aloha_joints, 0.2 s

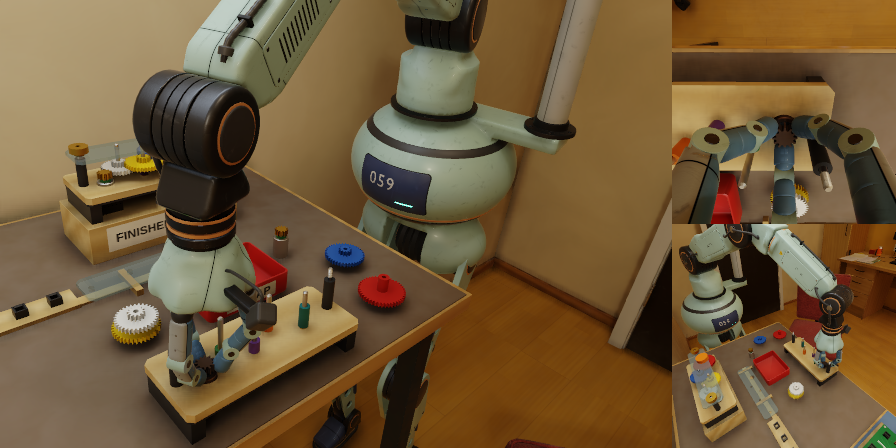R joints -10 59 60 -2 56 50, 635 112 62, -1 -1 -100, 78 -63 0, 14, tips 0 -14 147, 14 8 147, -13 8 148. Torso joints 305. Base. Camera 902 434 452, -73 -49 -48, -60 80 10
[-0.173, 1.033, 1.043, -0.027, 0.975, 0.868, 0.10, 0.000, -0.014, 0.147, 0.014, 0.008, 0.147, -0.013, 0.008, 0.148, 0.305, 0.000, 0.000, 0.000]

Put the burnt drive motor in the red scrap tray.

[-0.173, 1.016, 1.049, -0.027, 0.986, 0.868, 0.00, 0.000, -0.006, 0.143, 0.003, 0.002, 0.141, -0.002, 0.001, 0.142, 0.305, 0.000, 0.000, 0.000]
